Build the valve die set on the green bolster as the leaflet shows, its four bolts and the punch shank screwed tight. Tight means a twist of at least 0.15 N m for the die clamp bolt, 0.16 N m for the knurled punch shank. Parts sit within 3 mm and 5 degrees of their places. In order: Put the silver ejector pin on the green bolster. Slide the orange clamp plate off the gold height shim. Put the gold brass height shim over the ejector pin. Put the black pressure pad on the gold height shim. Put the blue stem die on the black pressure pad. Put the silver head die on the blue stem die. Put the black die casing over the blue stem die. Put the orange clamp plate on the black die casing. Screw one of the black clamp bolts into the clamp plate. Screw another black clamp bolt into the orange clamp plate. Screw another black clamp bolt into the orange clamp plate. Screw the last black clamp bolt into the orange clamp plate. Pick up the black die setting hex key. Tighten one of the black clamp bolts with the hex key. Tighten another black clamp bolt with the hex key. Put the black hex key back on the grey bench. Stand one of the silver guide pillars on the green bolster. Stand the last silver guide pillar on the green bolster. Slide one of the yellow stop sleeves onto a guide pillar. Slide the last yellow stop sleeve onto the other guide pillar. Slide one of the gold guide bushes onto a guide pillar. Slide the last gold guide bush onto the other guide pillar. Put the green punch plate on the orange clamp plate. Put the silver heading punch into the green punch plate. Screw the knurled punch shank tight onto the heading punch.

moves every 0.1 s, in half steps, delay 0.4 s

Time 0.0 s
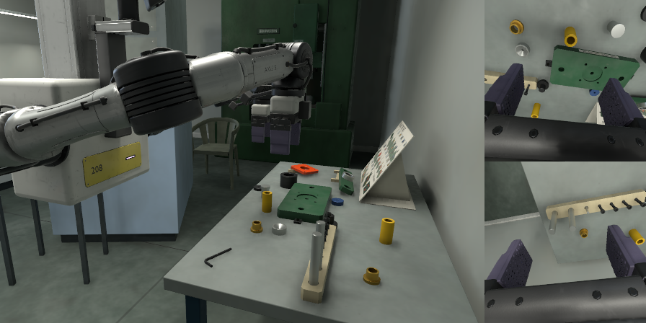C515 R528540426500600500535500594094e474508366 L521553516500600500535500594094e485520588

hold
B500500494
B500500479
B500500461
B500500447
B500500444
B500500451
B500500467
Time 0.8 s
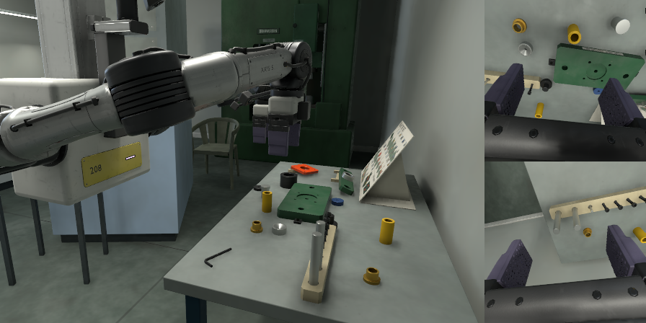C515 R525540419500600500540500591094e469508362 L524553509500600500540500592094e492520583

B500500486
hold
hold
hold
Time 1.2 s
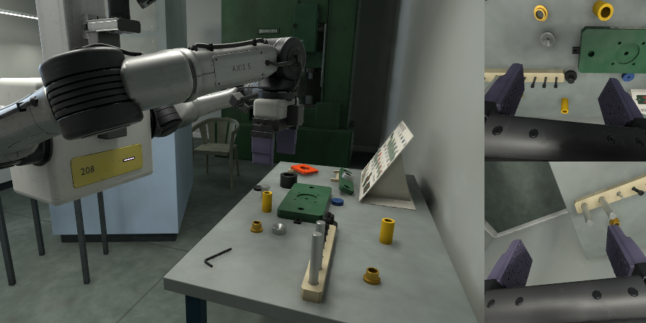C515 R518540402500600500553500585094e454508353 L530553491500600500553500585094e509520569

hold
R484500477500504500500 L505486484500502500460
R467500454500508500500 L512474467500504500460
R454500433500514500500 L524480437500506500460
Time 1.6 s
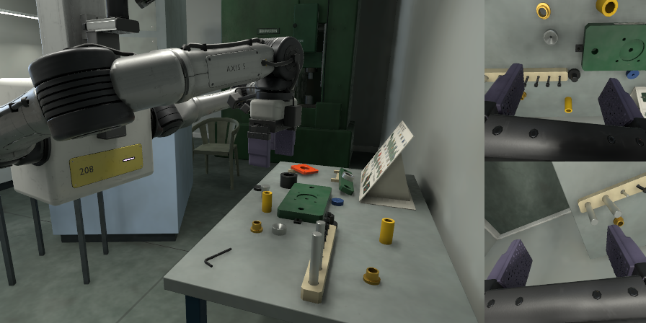C515 R518540402500600500553500585094e454508353 L530553491500600500553500585094e509520569

R447500426500520500500 L532496416500508500500
R445500422500522500500 L537506404500510500500
R445498422500522500500e432498441 L539514400500512500460e548466409
R445500424500522502500e432498445 L539522400500514500460e543472405
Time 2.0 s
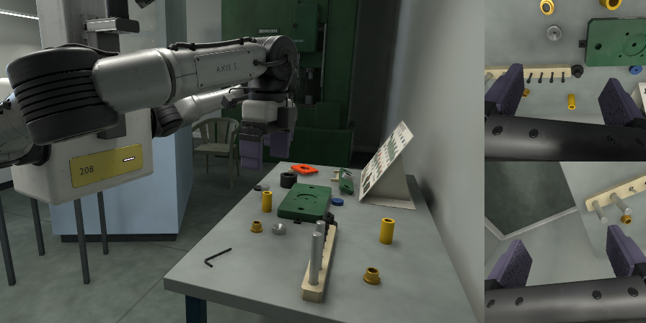C515 R512540393500600500558500582094e448508345 L532549484500600500555500583094e514515563

R447500426500520502500e433502451 L537530402498514498462e538484406
R456502439500514502500 L536542408498514498500e534498410
R467500456500510500500 L534554414500514500500e532508412
R484500477 L531566422500514500500
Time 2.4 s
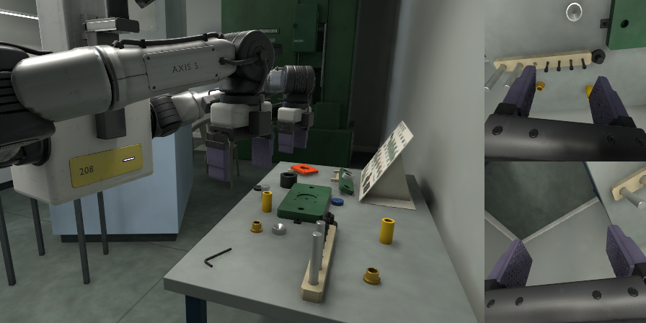C515 R502540379501600500569499572094e437509335 L539551466499600500561500579063e522509548

L529578432498514498500
L524590445498514498500
R500500502 L517596457500514500500
L510600471500512500500e513542459
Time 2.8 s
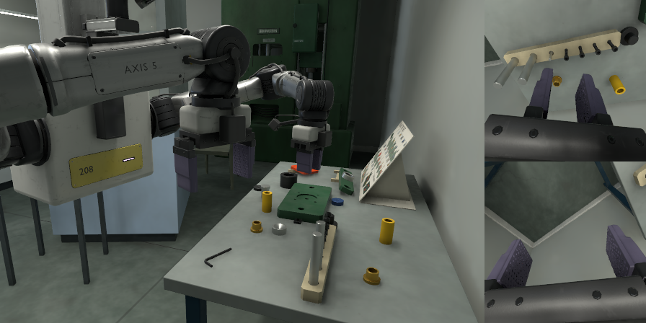C515 R493540367501600500576500565094e424509326 L547563445499600500570500572030e531509524

L507598480498510500500e510542469
L507582492498506498500e507538480
L502560498500504498500e505530486
L500532500e502518494
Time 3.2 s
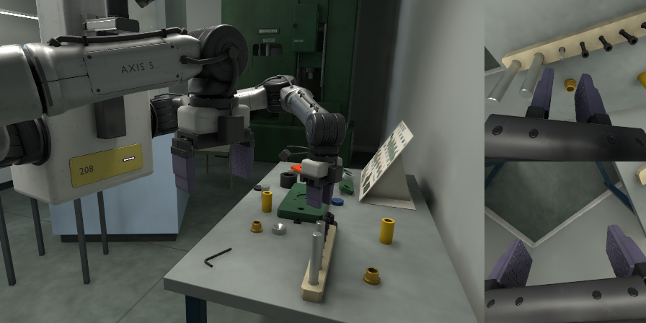C515 R493540367500600500576500565094e424509326 L551582435499600500577500564030e534518513

L500510500e500504500
hold
hold
L500502504
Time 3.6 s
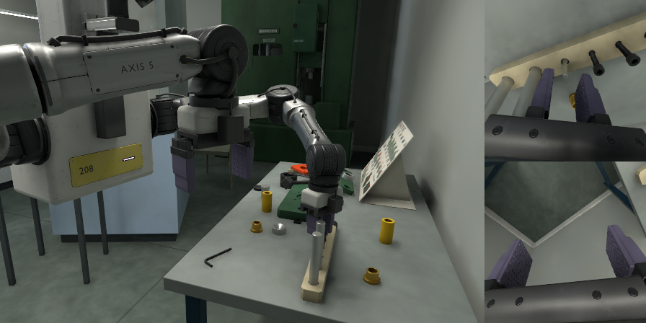C515 R493540367500600500576500565094e424509326 L552596433500600500579500562030e536524510

L498506506500500502500
L498522506
L500536502
L500542500
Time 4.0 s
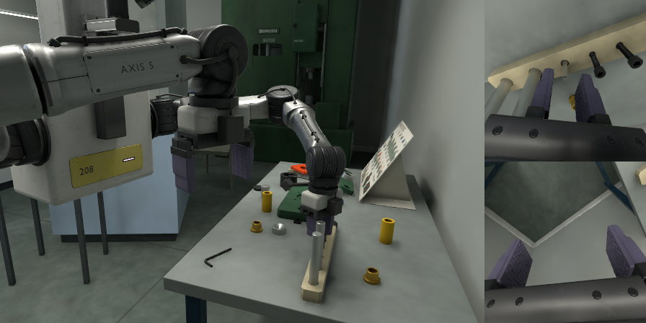C515 R493540367500600500576500565094e424510326 L552596434500600500579500562030e535524510

L500538498
L500524500
hold
hold
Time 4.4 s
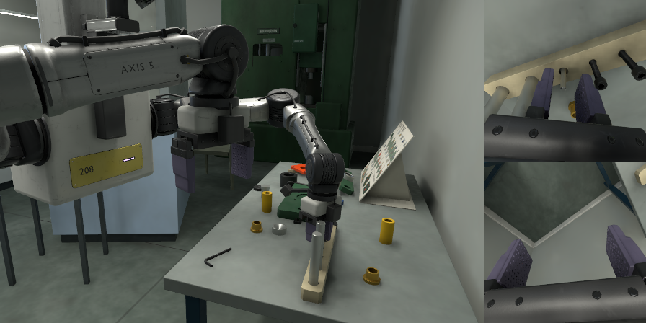C515 R493540367500600500576500565094e424510326 L551602434499600500579500562030e536528510

hold
L500500500500500500471
hold
hold
hold
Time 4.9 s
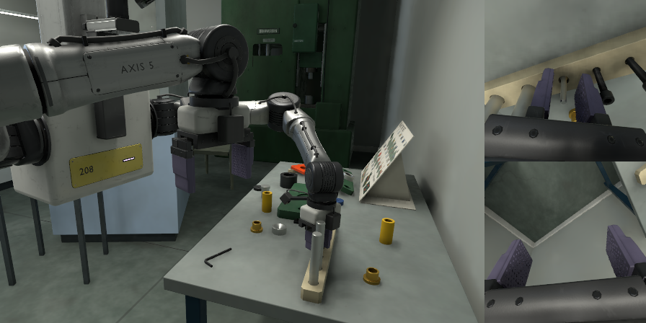C515 R493540367500600500576500565094e424510326 L551605434499600500579500562030e536530509

hold
hold
hold
hold
L500488500
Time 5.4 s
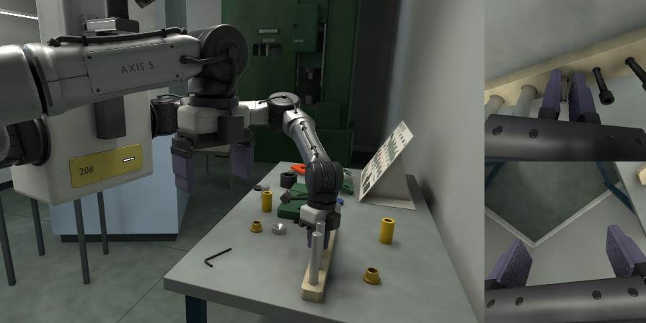C515 R493540367500600500576500565094e424510326 L552605434499600500579500562009e536530509

L500470500
L500450502e497470510
L502436502e495460514
L501430512
L502428528
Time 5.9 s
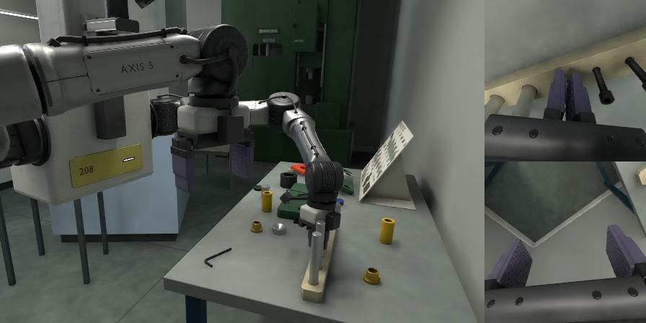C515 R493540367500600500576500565094e424510326 L551604434499600500579500562007e536529509

L506440553
L509466577
L510488597
L511498605e476502595
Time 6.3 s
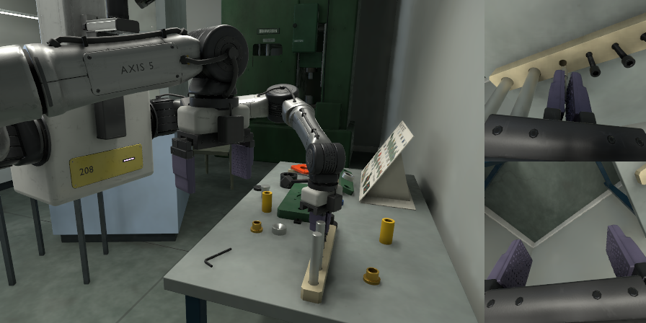C515 R493540367500600500576500565094e424510326 L552590436500600500579500562007e535521515

L513500609e469504596
L513500609e463512598
R500500500 L511502611500500500500e460516591
L511500611e454518591
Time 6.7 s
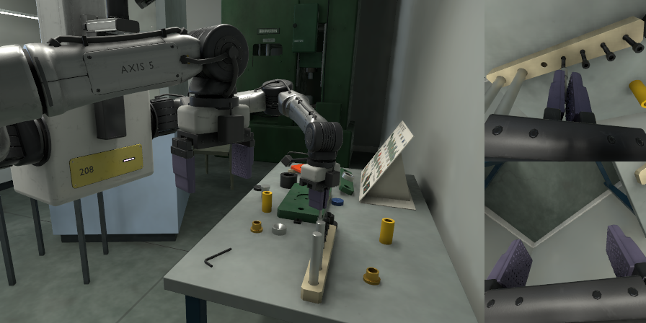C515 R493540367500600500576500565094e424510326 L553583450500600500579500562007e532520528

L513500611e452516581
L513500609
L513500609
L511500609
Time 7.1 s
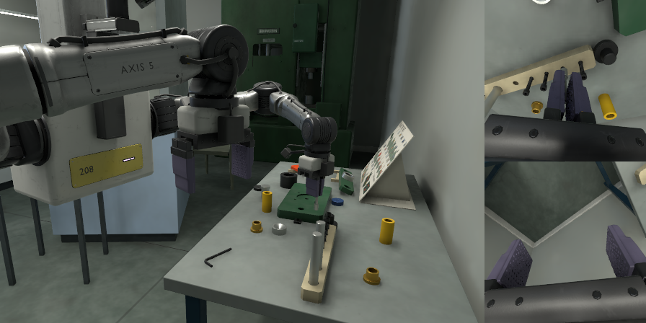C515 R493540367500600500576500565094e424509326 L556583477500600499579500562007e522523553

L511500609
L513500611
L511502607
L511506601
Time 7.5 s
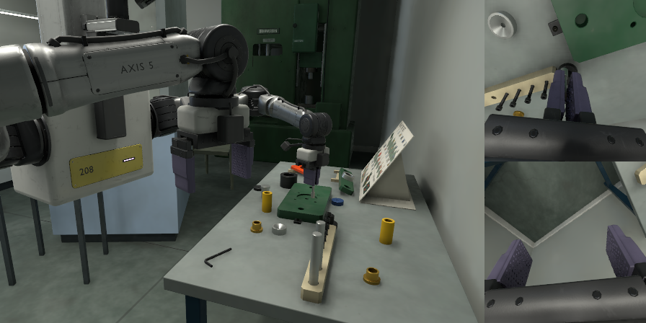C515 R493540367500600500576500565094e424510326 L559583500500600499579501562007e511528569

L510524585
L506548563
L503562538
L503560518
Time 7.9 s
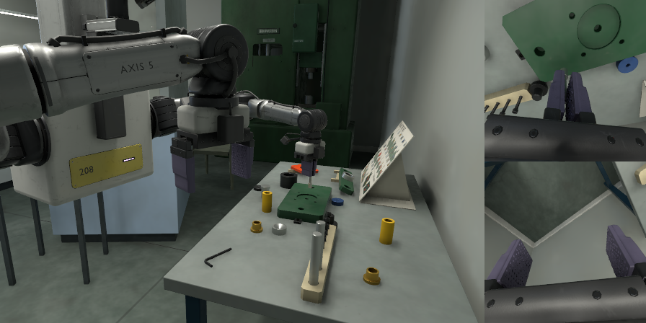C515 R493540367500600500576500565094e424510326 L561584523500600499579500562007e500534579

L501542508
L500518502
hold
hold
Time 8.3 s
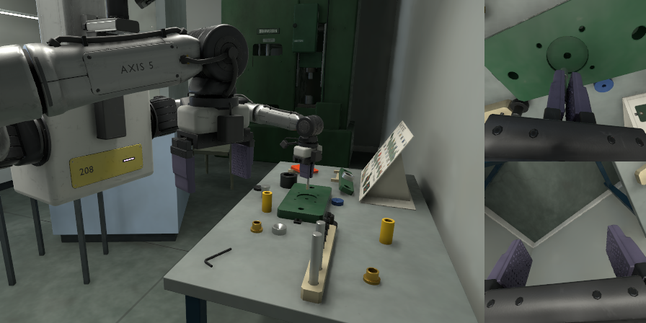C515 R493540367500600500576500565094e424510326 L563594535500600500579500562007e497536582

hold
hold
L500502500
L500506500
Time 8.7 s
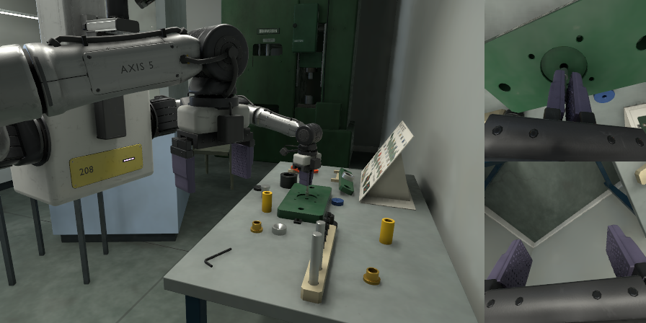C515 R493540367500600500576500565094e424510326 L563598536500600500579500562007e497536581

L500510500
L500510500
L500510500
L500510500
L500510500
L500510500
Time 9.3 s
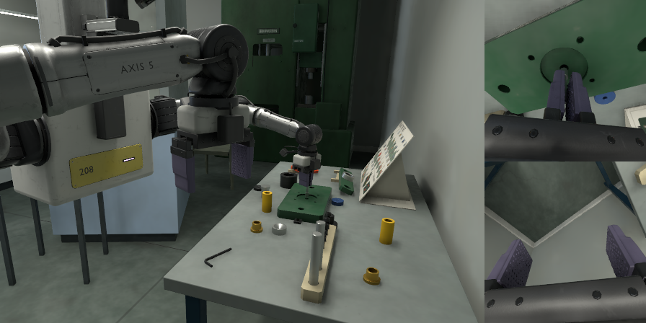C515 R493540367500600500576500565094e424510326 L563599536500600500579500562007e497536581

L500510500
L500510500
L500510500
L500510500
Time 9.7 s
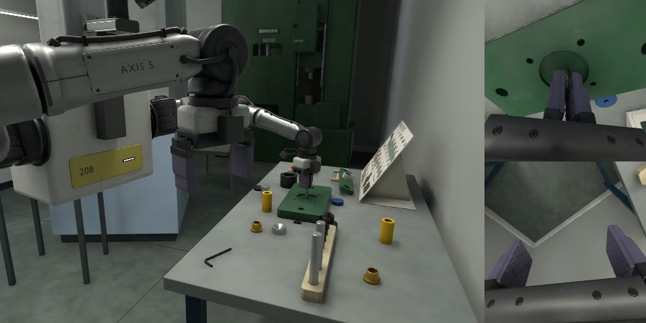C515 R493540367500600500576500565094e424510326 L563601536500600500579500562007e497536581

L500510500
hold
L500502500
hold
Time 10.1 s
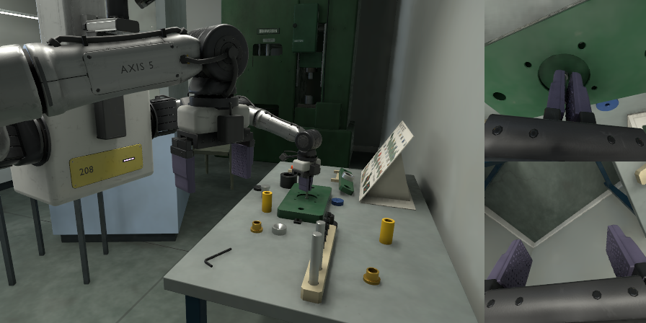C515 R493540367500600500576500565094e424510326 L563604536500600500579500562007e498536581

hold
L500500500500500500510
hold
hold
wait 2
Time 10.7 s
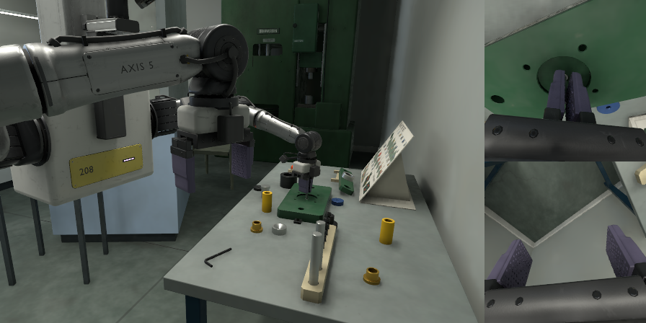C515 R493540367500600500576500565094e424510326 L563605536500600500579500562007e498536581

hold
L500480500500500500535
L500462502
L503460514502504502500
L508470533504512504500
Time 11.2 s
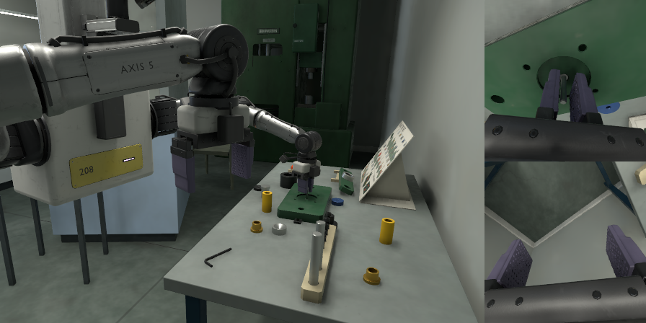C515 R493540367500600500576500565094e424510326 L563605536500600500579500562017e498536581

L516480561506522506500
L520486586509530509500
L521492600513540509500
L523494604515548509500
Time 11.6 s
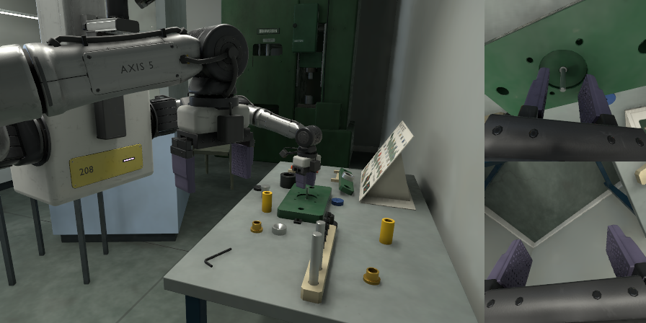C515 R493540367500600500576500565094e424510326 L563598538499600501580500560048e496536582

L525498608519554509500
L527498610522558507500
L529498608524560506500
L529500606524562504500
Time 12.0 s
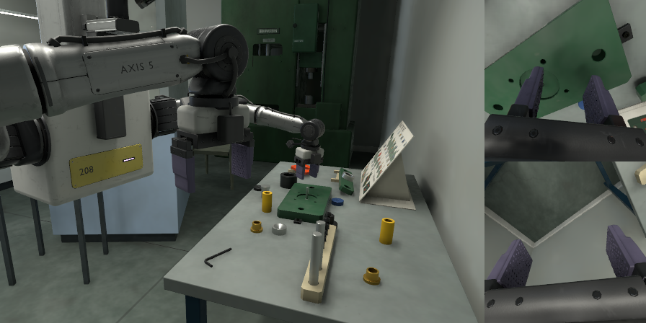C515 R493540367500600500576500565094e424510326 L567595556494599509592502538052e495536582

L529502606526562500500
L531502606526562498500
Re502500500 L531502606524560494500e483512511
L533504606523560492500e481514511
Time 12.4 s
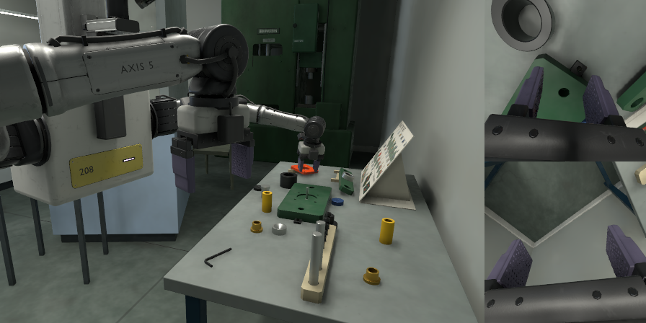C515 R493540367500600500576500565094e424510326 L573595579496597526600504498052e495536582

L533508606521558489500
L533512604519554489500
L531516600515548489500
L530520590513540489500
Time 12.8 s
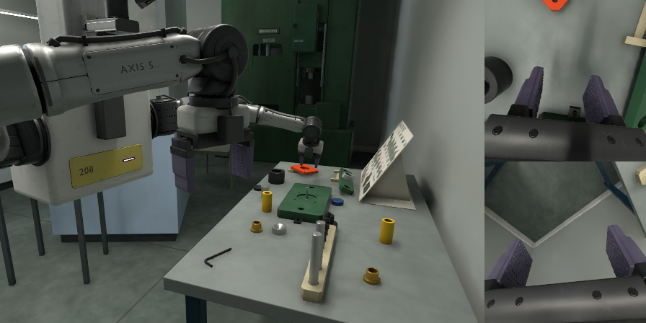C515 R493540367500600500576500565094e424510326 L579595601513591540590506456052e493538584

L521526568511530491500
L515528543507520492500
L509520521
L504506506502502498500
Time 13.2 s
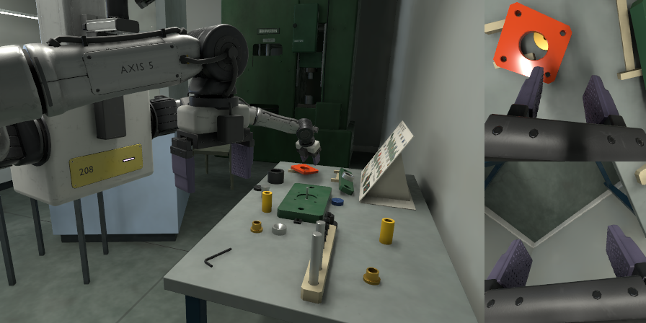C515 R493540367500600500576500565094e424510326 L586598623535584542568508427052e495538583

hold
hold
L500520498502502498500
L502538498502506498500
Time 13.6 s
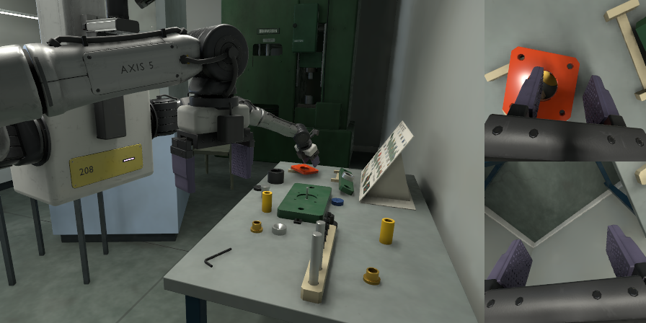C515 R493540367500600500576500565094e424510326 L589603631543581540559509420052e499538580

L500540498
L500528502e513514489
L500514502e506512494
L500504502502500500500
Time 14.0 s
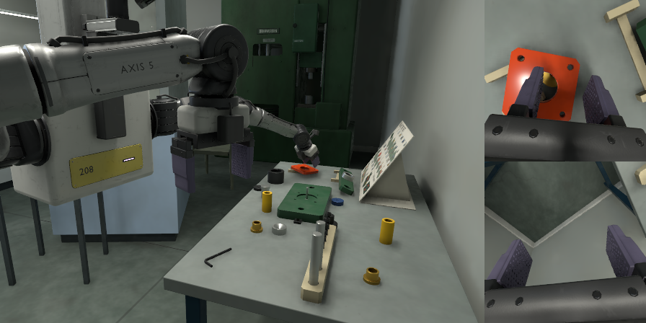C515 R493540367500600500576500565094e424510326 L589604631543580541559509420052e499539579

L498500500
hold
hold
L500500502500500500460
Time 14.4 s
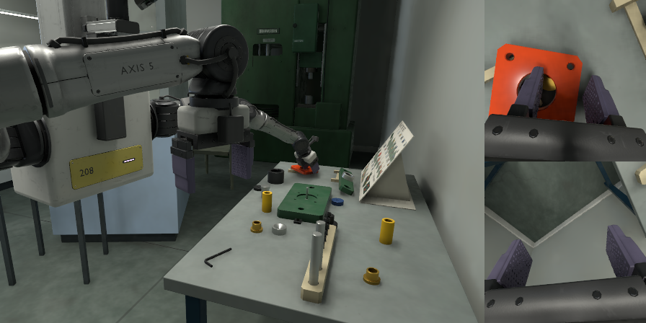C515 R493540367500600500576500565094e424510326 L589611631544580540557509418052e502541577

L500500500500500500460
L500500500500500500460
L500500500
hold
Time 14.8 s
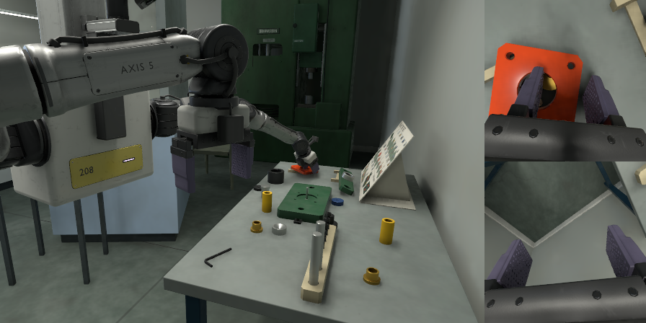C515 R493540367500600500576500565094e424510326 L589611631544580541557510419052e502541577

L500500500500500500460
L500500502500500500466
hold
L498500502
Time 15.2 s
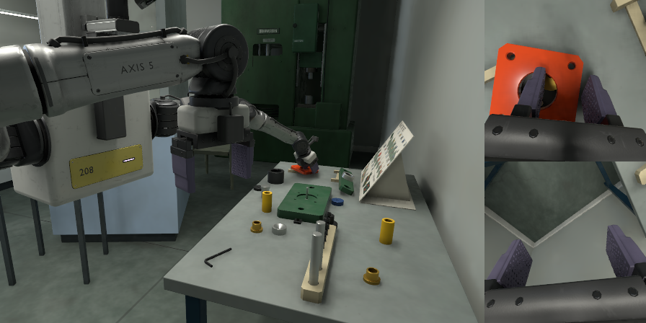C515 R493540367500600500576500565094e424510326 L589611631545580541557510419039e502541577

L496496498
L494492494498500500500
L491492483
L490494473498500498500
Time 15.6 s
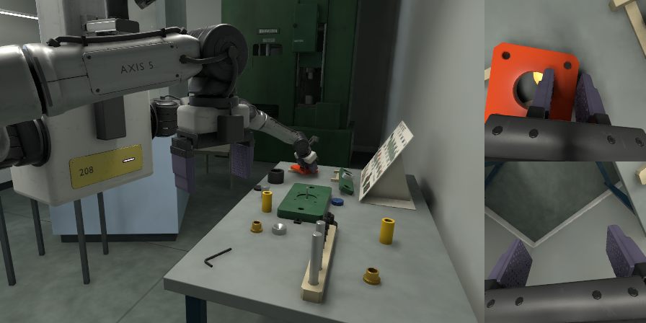C515 R493540367500600500576500565094e424510326 L589611630544580541557510419029e502541577

L488496467498500496500
L488498467498500496500
L488500467496500496500e473490520
L488500467496500496500
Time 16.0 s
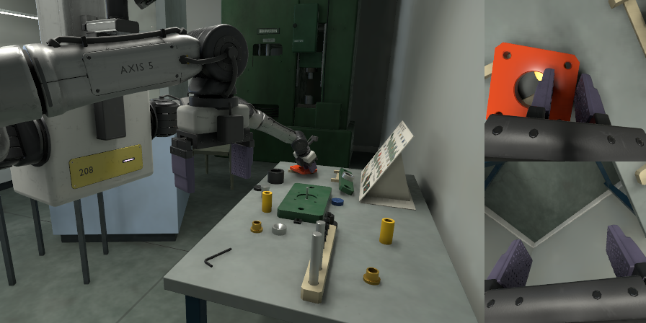C515 R493540367500600500576500565094e424510326 L587610629545580540557509418028e499540580

L486502467496500496500
L486504467496500496500
L486504465496500496500
L486506467496498496500
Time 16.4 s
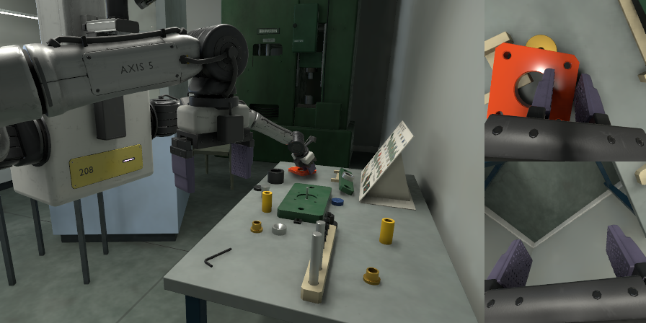C515 R493540367500600500576500565094e424510326 L585610621547579539557506418028e490538585

L486508469496498498500
L486512469496500498500
L488516471
L492518477
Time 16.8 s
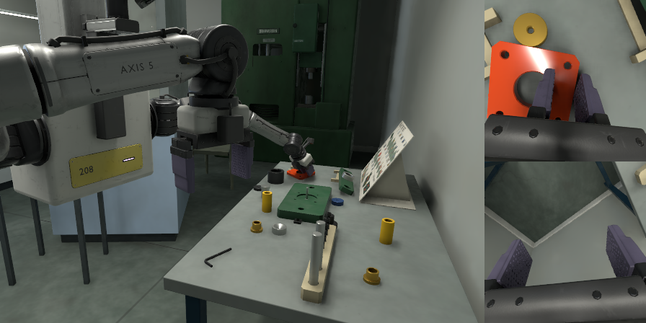C515 R493540367500600500576500565094e424510326 L582610615550578538557503418028e487537588

L493518485496498500500
hold
hold
hold
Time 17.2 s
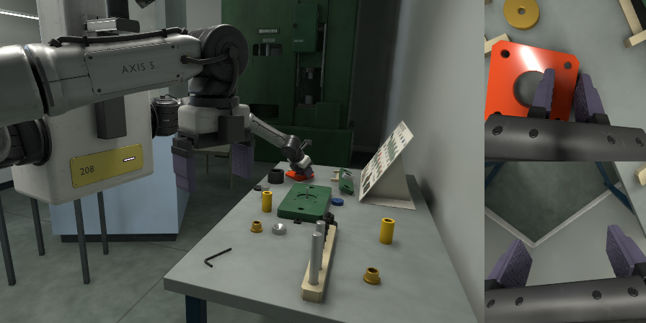C515 R493540368500600500576500565094e424510326 L580611610551577537557502418028e484537589

L498504496500500500500
hold
hold
hold
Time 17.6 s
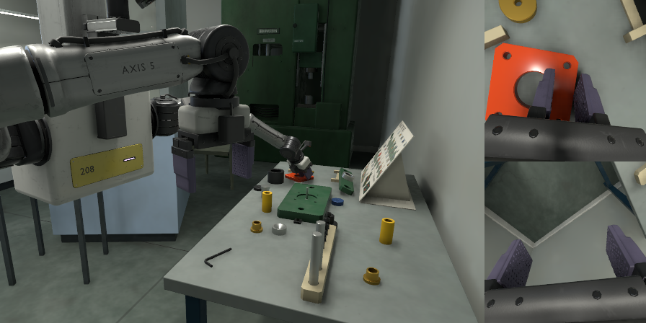C515 R493540368500600500576500565094e424510326 L579612609551578537558500418028e484537589

L500502498500500500500
hold
hold
hold
L500500498
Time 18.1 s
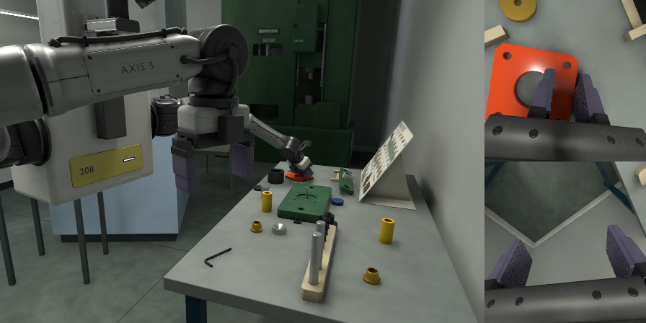C515 R493540367500600500576500565094e424510326 L579612609552577537558500418028e484537589

hold
hold
L500500500
hold
L500500500500500500520
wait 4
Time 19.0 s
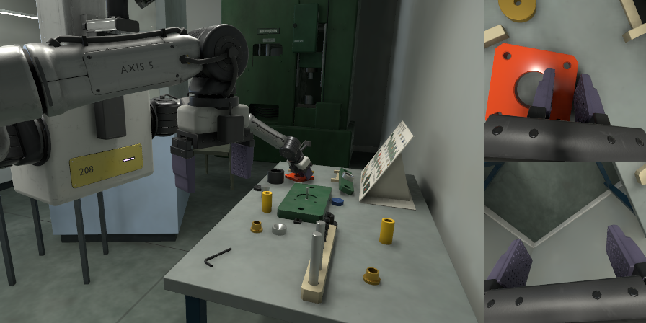C515 R493540367500600500576500565094e424510326 L579612609552577537557500418028e484537589

hold
hold
hold
L500486500498498500510
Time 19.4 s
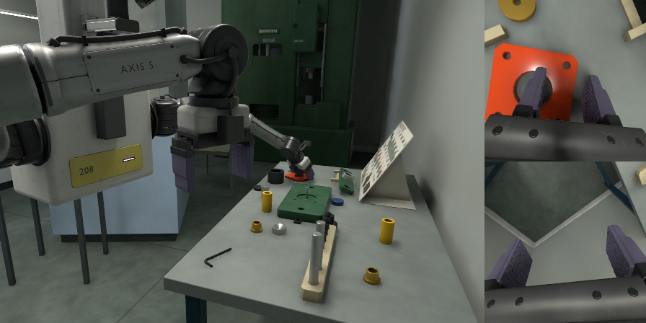C515 R493540367500600500576500565094e424510326 L579612609552577537557500418048e484537589

L500472506498496500500
L508466531502490496500
L518468555507482492500
L525476572511474489500
L527486580513468487500
L528494584513468489500
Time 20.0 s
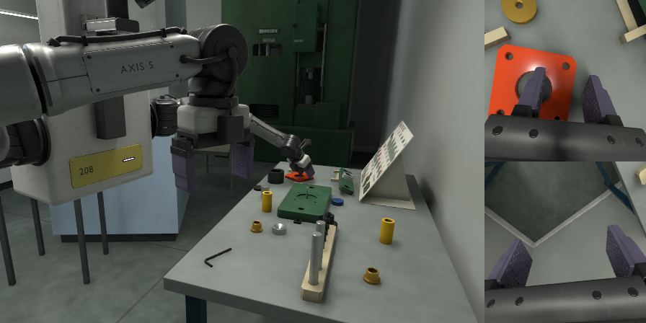C515 R493540367500600500576500565094e424510326 L579609609551577537559500419048e483536590

L526500584513470489500
L521506570511476491500
L515512549508484495500
L508510525506492498500
